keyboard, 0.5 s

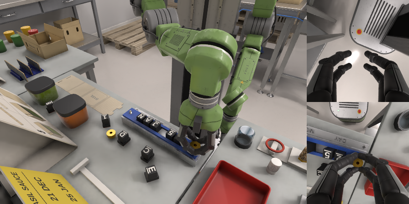R 96 416 325, 0 100 0, 94 0 -35, 0, tips 19 -5 145, 18 6 145, -18 4 146, -18 -3 145. L 302 740 604, 0 100 0, 5 0 100, 30, tips 18 23 147, 18 -23 146, -18 -23 146, -18 23 146. Base. Camera 1317, -2 64 77, 100 3 0

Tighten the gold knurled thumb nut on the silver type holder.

R> e59
